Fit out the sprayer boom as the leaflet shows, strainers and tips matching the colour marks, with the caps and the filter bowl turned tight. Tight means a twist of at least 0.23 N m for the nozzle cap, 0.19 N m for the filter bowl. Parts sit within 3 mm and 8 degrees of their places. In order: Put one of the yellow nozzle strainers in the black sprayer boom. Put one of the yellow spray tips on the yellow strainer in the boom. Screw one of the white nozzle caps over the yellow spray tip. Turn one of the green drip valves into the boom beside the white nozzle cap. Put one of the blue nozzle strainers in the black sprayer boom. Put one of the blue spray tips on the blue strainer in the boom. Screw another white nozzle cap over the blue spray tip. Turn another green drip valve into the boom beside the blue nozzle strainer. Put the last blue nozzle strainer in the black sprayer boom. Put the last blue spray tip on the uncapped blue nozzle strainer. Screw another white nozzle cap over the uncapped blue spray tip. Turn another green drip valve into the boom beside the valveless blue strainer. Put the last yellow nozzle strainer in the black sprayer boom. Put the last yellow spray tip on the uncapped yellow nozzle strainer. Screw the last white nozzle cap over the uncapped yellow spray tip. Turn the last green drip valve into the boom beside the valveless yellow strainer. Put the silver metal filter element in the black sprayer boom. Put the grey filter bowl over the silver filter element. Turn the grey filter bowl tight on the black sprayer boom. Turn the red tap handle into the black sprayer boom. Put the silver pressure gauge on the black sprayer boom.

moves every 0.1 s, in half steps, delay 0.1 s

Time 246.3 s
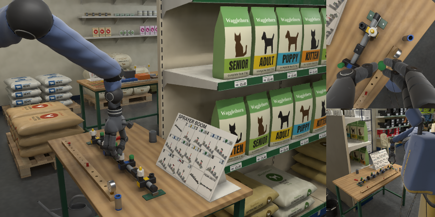C516 R453639554500600500458500409012t500482676i515516678m485516677e408494474

R540498508500466500500e522508526
R542498506500464500500
R544498505500464498500
R542498506500464498500
R540498506500466498500
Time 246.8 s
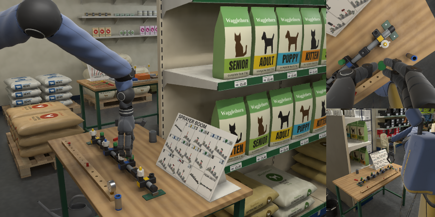C516 R464639555500600500486500401012t500482676i515516678m485516677e412494478

R540498506500466498500e520510527
R542496506500464498500
R542496506500464500500
R542498506500464500500
R540500504500466498500
